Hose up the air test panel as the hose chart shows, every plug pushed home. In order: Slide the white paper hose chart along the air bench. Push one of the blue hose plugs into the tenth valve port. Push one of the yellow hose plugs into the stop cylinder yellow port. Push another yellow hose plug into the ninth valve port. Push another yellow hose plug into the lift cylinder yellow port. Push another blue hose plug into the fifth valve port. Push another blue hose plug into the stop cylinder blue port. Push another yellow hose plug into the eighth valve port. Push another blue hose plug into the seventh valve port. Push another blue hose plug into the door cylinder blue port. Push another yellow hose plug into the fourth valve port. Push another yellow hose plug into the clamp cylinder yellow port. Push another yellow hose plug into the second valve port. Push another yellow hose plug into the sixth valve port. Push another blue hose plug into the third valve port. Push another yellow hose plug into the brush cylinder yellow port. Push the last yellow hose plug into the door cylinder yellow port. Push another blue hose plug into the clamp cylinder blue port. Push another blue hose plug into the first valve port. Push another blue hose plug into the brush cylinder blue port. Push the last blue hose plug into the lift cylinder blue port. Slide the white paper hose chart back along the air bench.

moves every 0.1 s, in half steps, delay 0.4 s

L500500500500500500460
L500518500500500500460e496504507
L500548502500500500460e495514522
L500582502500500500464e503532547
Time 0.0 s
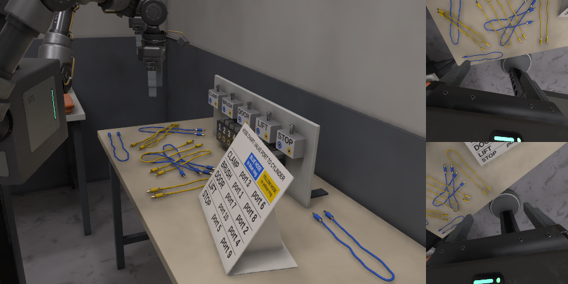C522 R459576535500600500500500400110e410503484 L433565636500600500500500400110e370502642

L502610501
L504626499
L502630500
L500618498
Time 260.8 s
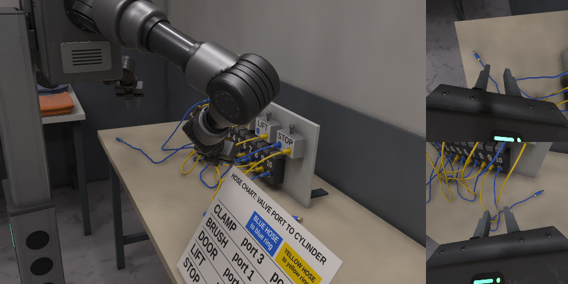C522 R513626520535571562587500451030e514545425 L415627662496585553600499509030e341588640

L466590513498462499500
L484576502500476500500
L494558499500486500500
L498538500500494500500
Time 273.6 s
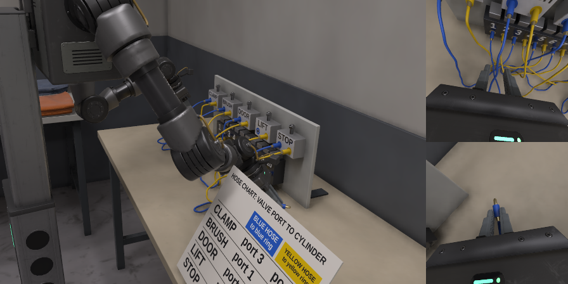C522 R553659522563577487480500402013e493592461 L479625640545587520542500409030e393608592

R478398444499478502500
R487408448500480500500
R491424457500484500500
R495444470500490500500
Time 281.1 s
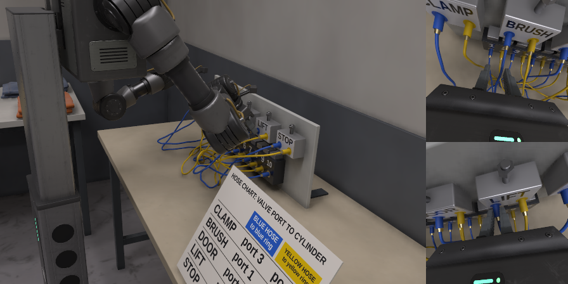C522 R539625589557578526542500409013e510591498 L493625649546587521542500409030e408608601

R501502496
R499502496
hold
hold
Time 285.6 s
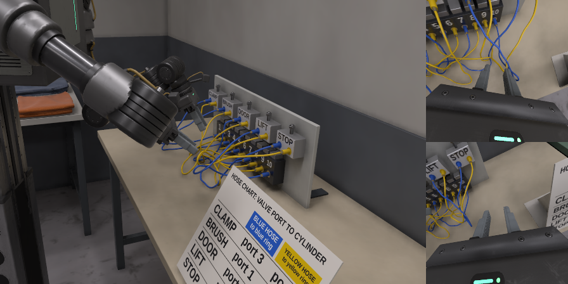C522 R486609505576564512515500401030e463558425 L493614562549587494489500401030e403608584

B485501472
L503502503 B490501481
hold
R503500503
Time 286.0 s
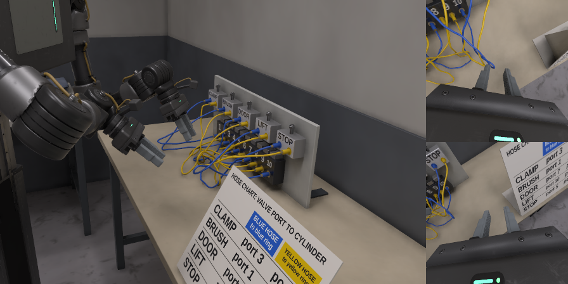C522 R467609485577564498497500400030e430558411 L484614540548587485471500404030e400608578

L502502501
hold
hold
R498500499
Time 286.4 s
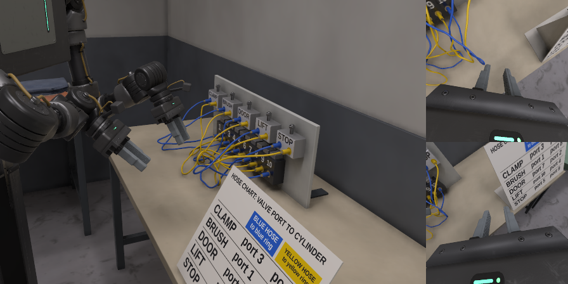C522 R460609480577564493491500400030e419558408 L480614534547587483466500406030e398608576

hold
hold
hold
L502500500
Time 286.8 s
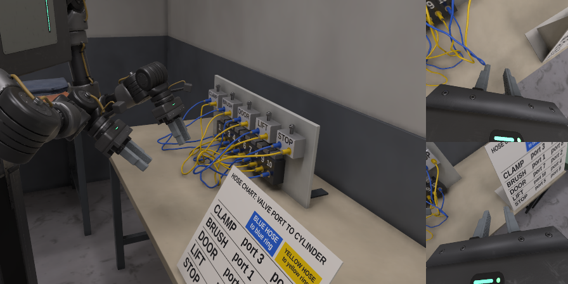C522 R461609480576564493491500400030e419558408 L481615534547587483466500406030e398608576

L510498491499502496500
L526498479496504493500
L543498467495508487500
L560496450491510482500
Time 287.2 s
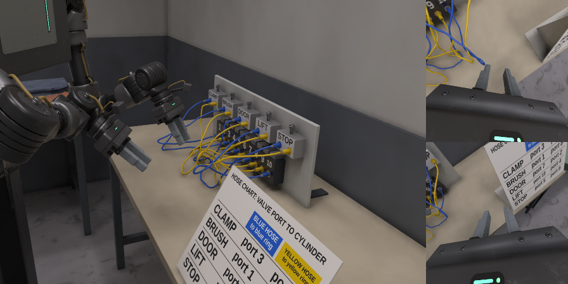C522 R461610480576564493491500400030e419558408 L480615534547587483465500406030e398608576

L571494435488514478500
L575492422484520477500e551484491
L571490412480524478500e557482490
L565490404475528482500e565476496
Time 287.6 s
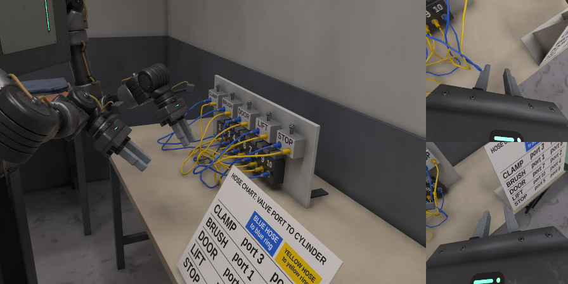C522 R460609480576564493491500400030e419558408 L486614530551584479462500407030e402607577

L557490404472530486500e566472500
L545490408469532491500e569468504
L531492418468532496500e569466506
L519492427467532502500e567462506
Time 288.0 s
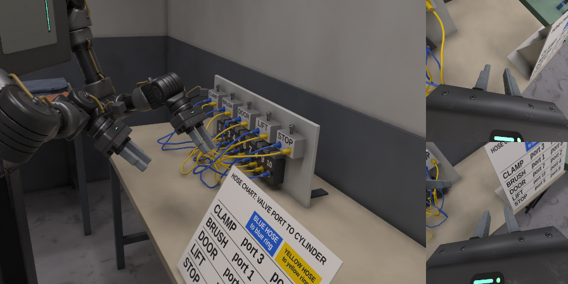C522 R461610480576564493491500400030e419558408 L502613513559572463450497413030e414604577

L510490442469532510500e565458506
L502488456472530513500e561458505
L497486472473526517500e553462507
L496484484476522518500e545464507
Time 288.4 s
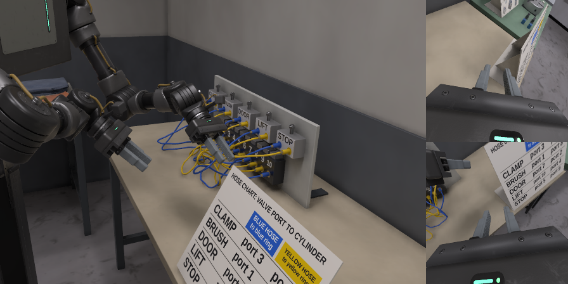C522 R461610480576564493491500400030e419558408 L512611493553557437432484429030e429597577

L496482491482518517500e538466505
L497486497485512514500e530472503
L498490499490508511500e519482503
L498494500495506505500
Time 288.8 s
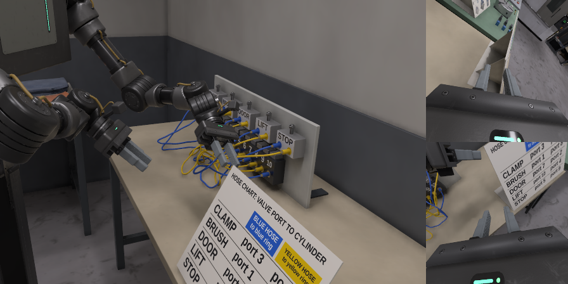C522 R461610480576564493491500400030e419558408 L513609483532545417421464450030e442589578

hold
hold
hold
hold
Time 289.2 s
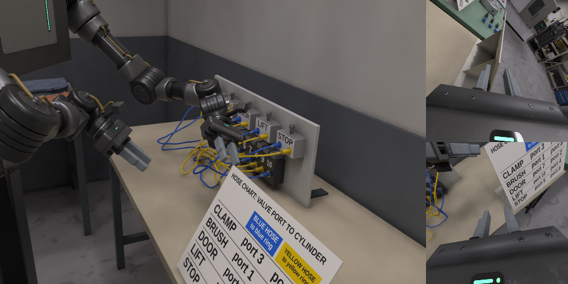C522 R461610480576564493491500400030e419558408 L513606482520537409421451463030e448583579

L498498499
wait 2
L499502496500500500506
L503510470
L510520442
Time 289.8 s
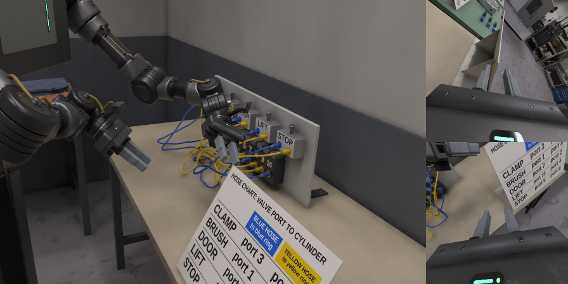C522 R461610480576564493491500400030e419558408 L513606482518537409421450464030e449582579

L514526431
L515526435500498500486
L509520454
L504510476
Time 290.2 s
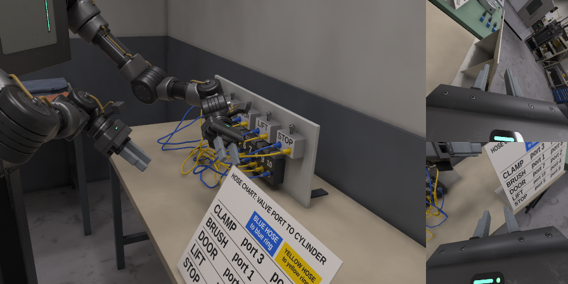C522 R461610480576564493491500400030e419558408 L513607480518537409421450464036e449582577

L501504494
hold
hold
L501500498500500500478
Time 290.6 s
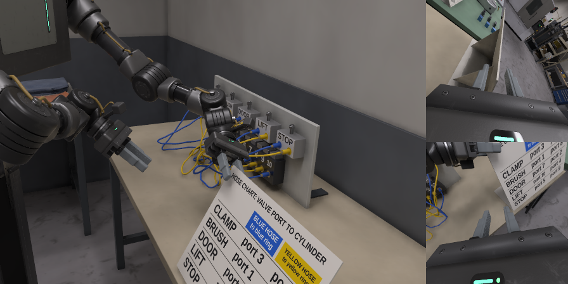C522 R461610480576564493491500400030e419558408 L515612466518537409421450464032e452576564

hold
hold
hold
hold
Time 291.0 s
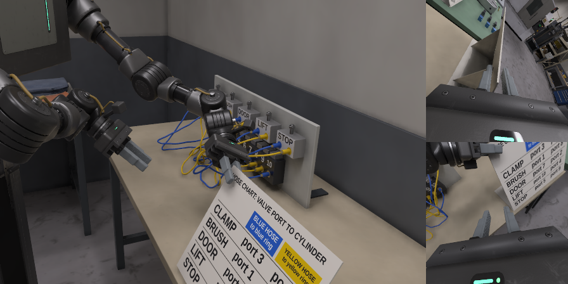C522 R461610480576564493491500400030e419558408 L516613465519537409421450464022e453575563

hold
L500476516
L501458529500502500500
L501466522
L499484506
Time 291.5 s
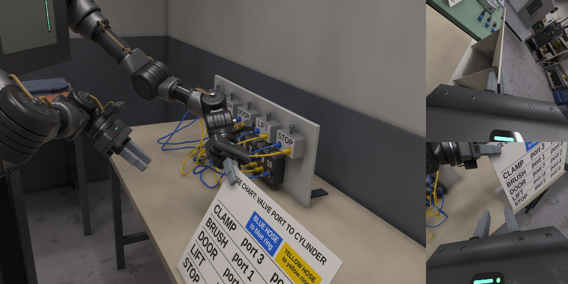C522 R461610480576564493491500400030e419558408 L516613465518536409421450464003e453575562

L500494500
hold
hold
hold
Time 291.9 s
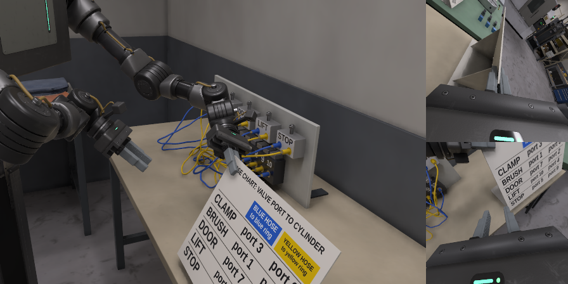C522 R461610480576564493491500400030e419558408 L516607469517538409421450464003e453575567

L504484550496504499500
L510474600494506499500
L516478622496506499500
L514486622496508499500
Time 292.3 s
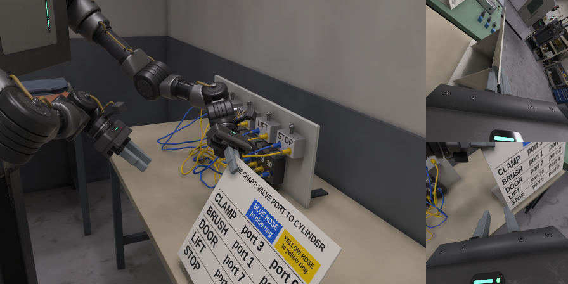C522 R461610480576564493491500400030e419558408 L516607469517538409421450464003e453576567

L516492622498508499500
L518498621498506499500
L517500619498506499500
L515502620498506499500
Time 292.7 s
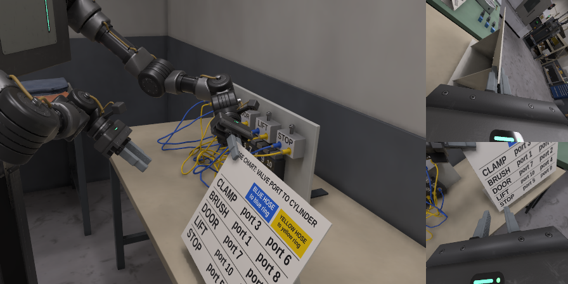C522 R461610480576564493491500400030e419558408 L518604486513537408420449468003e455575579

L515504618500506498500e522448563
L513510610500506498500e528438555
L511516588500504500500e526444531
L507520560500502500500e521462509
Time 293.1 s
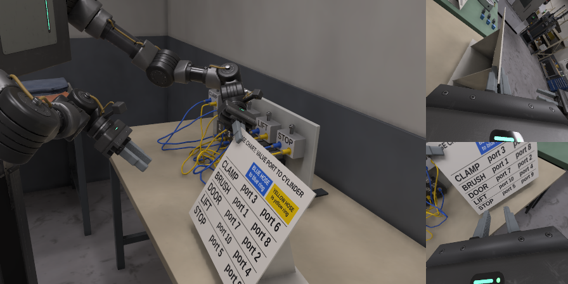C522 R461610480576564493491500400030e419558408 L521603512508536407418449474003e459570595

L504518532e514478499
L502516516e509490496
L498512509498502500500e506494492
L497510505e504496491
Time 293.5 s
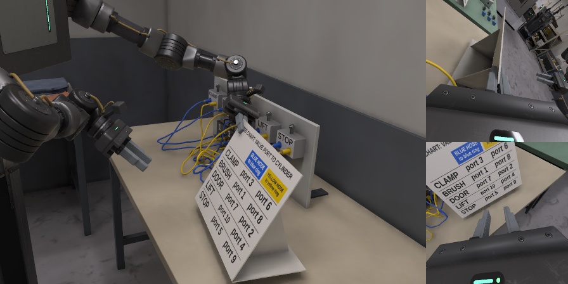C522 R461610480576564493491500400030e419558408 L524606535503536407417450478003e464558605

L499510502e501500489
L498508500e501500489
L498506499
L500506498
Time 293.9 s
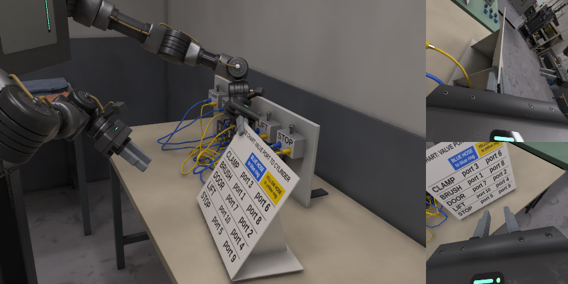C522 R461610480576564493491500400030e419558408 L525610540502537407416450478003e466554604

hold
L498500500
hold
hold
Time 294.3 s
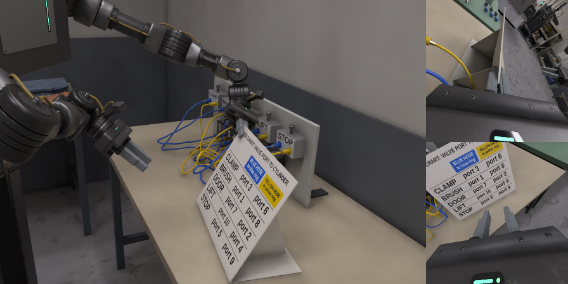C522 R461610480576564493491500400030e419558408 L525612541502537407416450478003e467554602

L498500500502500500527
hold
hold
hold
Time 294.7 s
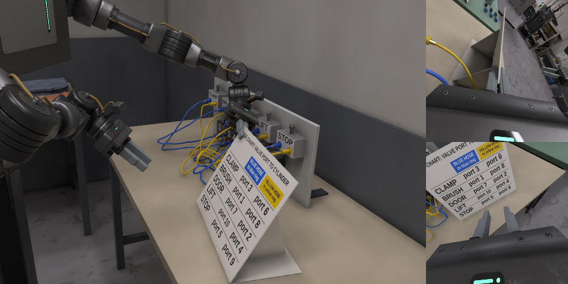C522 R461610480576564493491500400030e419558408 L525613541502536407416450479003e467554601

hold
hold
L498496509
L498488525
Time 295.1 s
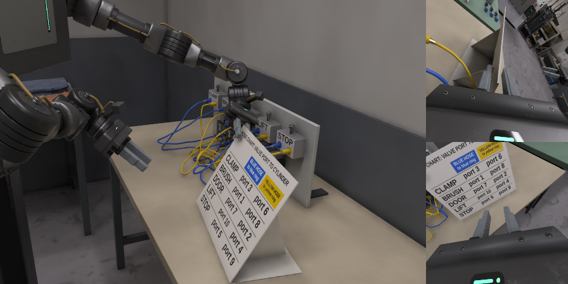C522 R461610480576564493491500400030e419558408 L525613541502537407416450478029e467554602

L496482542
L491476554
L481472556499500502500
L472468554e462510588
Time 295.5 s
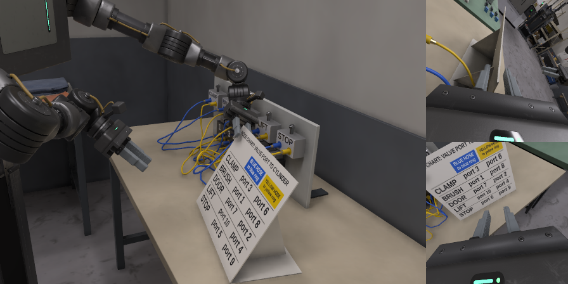C522 R461610480576564493491500400030e419558408 L525612542502537407416450478030e467554602

L458466547e442522605
L444462541e430526602
L433460531
L427460520
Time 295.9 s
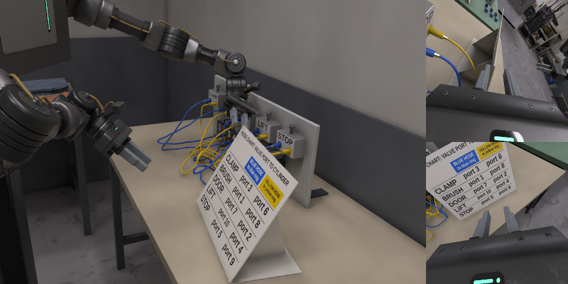C522 R461610480576564493491500400030e419558408 L522607553502536407417449478030e464553613

L422462511
L423466505
L430472501
L449478500
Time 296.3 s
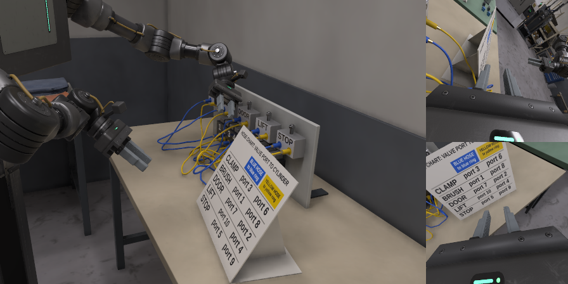C522 R461610480576564493491500400030e419559408 L510599562503537407417450478030e450558634

L469486499
hold
hold
L501500498500500500500
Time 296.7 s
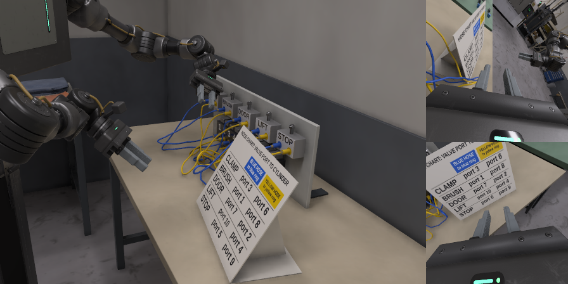C522 R461610480576564493491500400030e419559408 L494592563503537407417450478030e434562648

hold
hold
L498500500
hold
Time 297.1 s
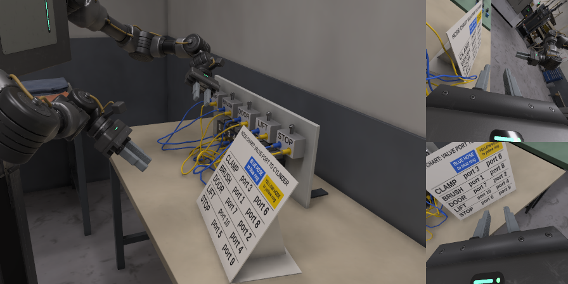C522 R461610480576564493491500400030e419559408 L492591563502537407417449478030e431562650

hold
hold
hold
hold
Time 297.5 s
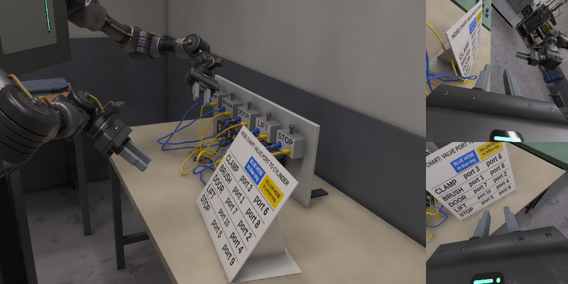C522 R461610480576564493491500400030e419559408 L491591563502537407417450478030e431562650

hold
hold
hold
hold
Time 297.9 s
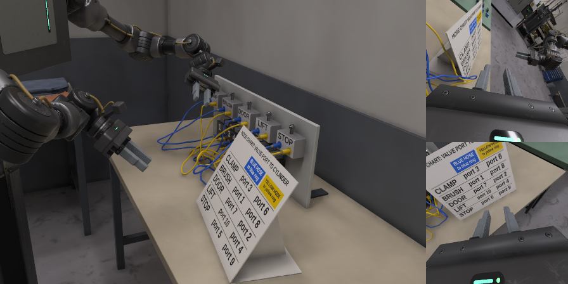C522 R461610480576564493491500400030e419559408 L492591563502537407417450478030e431562650

hold
hold
hold
hold
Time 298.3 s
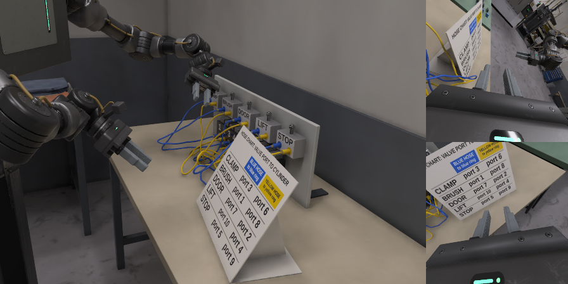C522 R461610480576564493491500400030e419559408 L492591563502537407417450478030e431562650

done
